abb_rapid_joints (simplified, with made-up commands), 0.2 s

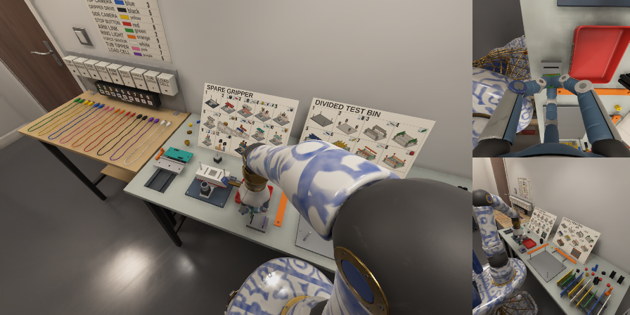R joints -89 10 -50 127 10 47 64, 307 226 899, 0 0 -100, 86 -51 0, 2, tips 0 -8 145, 7 3 144, -9 6 146. Torso joints 455. Base. Camera 14 177 1478, 63 22 -75, 33 -94 0
MoveAbsJ [-89.4,9.6,-50.1,127.1,9.8,46.9,63.6], v10, fine, tool0;
g_MoveTo 1.8;
Set_thumb [0.0,-8.0,145.4];
Set_index [6.9,2.7,144.0];
Set_middle [-9.2,6.4,146.2];
Set_torso [455.4];
Set_base [0.0,0.0,0.0];

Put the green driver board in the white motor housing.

MoveAbsJ [-89.8,8.9,-50.3,126.5,8.8,48.2,64.6], v40, fine, tool0;
g_MoveTo 0.0;
Set_thumb [0.0,-1.6,141.8];
Set_index [-0.4,0.1,140.0];
Set_middle [0.7,-0.8,139.9];
